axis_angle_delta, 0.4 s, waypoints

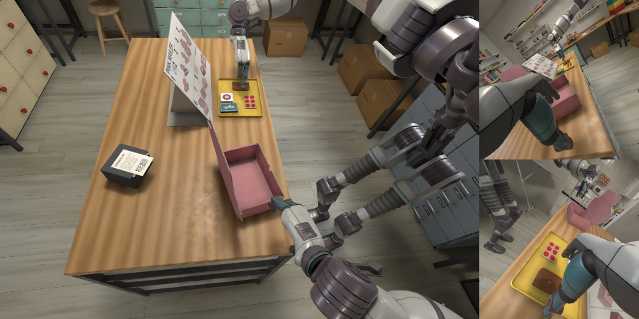R 452 -586 890, 0 0 -100, 21 98 0, 83, tips 22 -12 152, 22 127 153, 8 54 93. L 555 146 949, 1 -26 -97, -4 96 -26, 95, tips 21 0 153, 30 -116 155, 6 -116 154. Base. Camera 774 295 1574, -21 -52 -83, -96 29 6

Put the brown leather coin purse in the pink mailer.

right position: 0.0 -0.2 -1.1; rotation: 0.01 0.01 -1.00 0.5; gripper: 5.8; thumb: 0.0 1.9 0.1; index: 0.0 -1.6 0.1; middle: 0.0 0.0 0.0
left position: 0.0 0.0 0.0; gripper: 9.5; thumb: 0.0 0.0 0.0; middle: 0.0 0.0 0.0
